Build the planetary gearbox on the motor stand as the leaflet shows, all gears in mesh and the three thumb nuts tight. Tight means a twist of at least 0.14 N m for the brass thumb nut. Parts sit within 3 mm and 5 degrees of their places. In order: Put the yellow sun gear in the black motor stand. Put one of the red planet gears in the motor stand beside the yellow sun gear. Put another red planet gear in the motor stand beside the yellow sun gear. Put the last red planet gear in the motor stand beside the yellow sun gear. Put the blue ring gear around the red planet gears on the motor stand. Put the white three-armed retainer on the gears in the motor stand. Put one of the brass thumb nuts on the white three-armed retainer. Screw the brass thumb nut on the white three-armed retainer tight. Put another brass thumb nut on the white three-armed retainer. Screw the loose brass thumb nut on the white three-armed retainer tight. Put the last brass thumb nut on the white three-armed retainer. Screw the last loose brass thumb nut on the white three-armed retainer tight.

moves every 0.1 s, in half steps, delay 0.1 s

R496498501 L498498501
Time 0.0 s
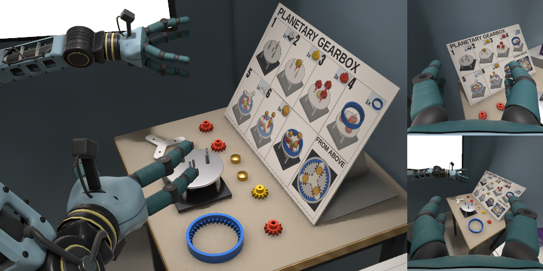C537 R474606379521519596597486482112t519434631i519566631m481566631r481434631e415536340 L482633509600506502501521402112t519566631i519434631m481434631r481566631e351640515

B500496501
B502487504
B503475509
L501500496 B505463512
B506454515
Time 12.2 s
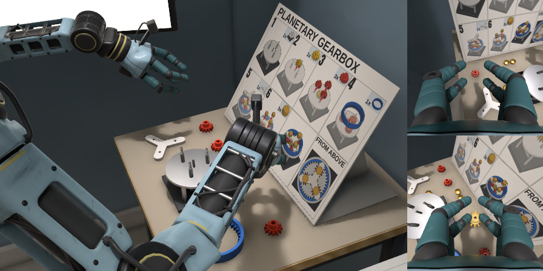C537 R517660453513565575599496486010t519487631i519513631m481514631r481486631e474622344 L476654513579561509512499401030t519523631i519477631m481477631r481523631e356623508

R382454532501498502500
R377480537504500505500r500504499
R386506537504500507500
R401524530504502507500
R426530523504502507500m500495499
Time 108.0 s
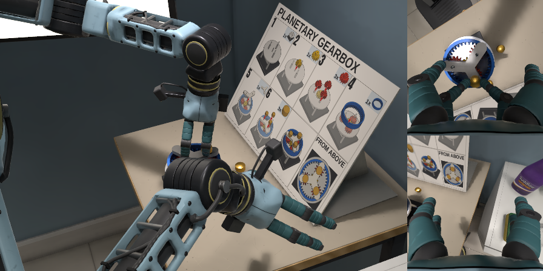C537 R523651402557568546563500423112t519426627i519575627m481574627r481426627e449618313 L488665464485599503521501598112t519587619i519442630m481485630r481515630e428604499

L511500518502658499500
L515500515502656499500
L517500510500656500500
L519500507500654500500
L518500503500640500500
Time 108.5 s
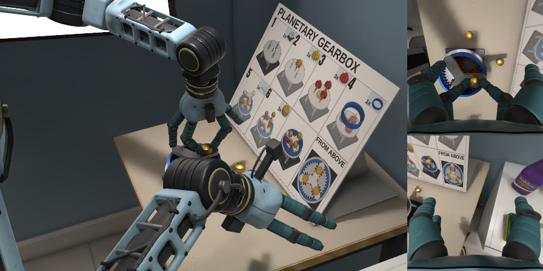C537 R523651402557568546563500423112t519426627i519575627m481574627r481426627e449618313 L491665467496599515596500527112t519587619i519442630m481485630r481515630e429599501

L515500500502620499500
L508500500502580499500
hold
hold
hold
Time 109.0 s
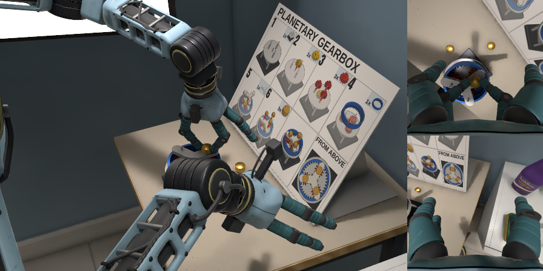C537 R523651401557568546563500423112t519426627i519575627m481574627r481426627e449618313 L493665467505599515593501463112t519587619i519442630m481485630r481515630e429596504

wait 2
Lt500505497i500485495m500492500r500508500
Lm500493499r500507499
Lt500504497i500486495m500494498r500506498
Li500490496m500492499r500508499
Li500492497m500494501r500506501
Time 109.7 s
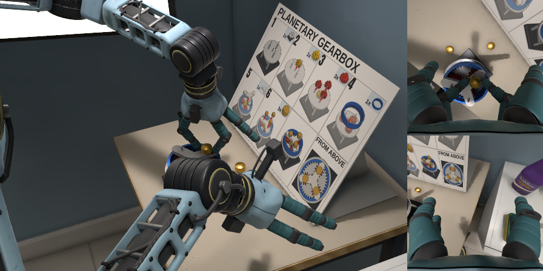C537 R523651402557568546563500423112t519426627i519575627m481574627r481426627e449618313 L493665467505599515593501463112t519592616i519429626m481480629r481521629e429596504

Li500493497m500496502r500504502
Li500494497r500501502
Li500494497
hold
Li500496498
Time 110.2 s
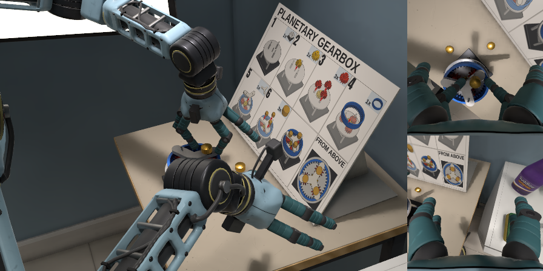C537 R523651402557568546563500423112t519426627i519575627m481574627r481426627e449618313 L493665467506599515593501463112t519592615i519418621m481474631r481526631e429596504

Li500496498
Li500496497
Li500496497
Li500496497
L496498501498484499500
L490496503496454499500i500498499e501500498
L486496502494418500500i500498499
L480498502494384500500i500498499
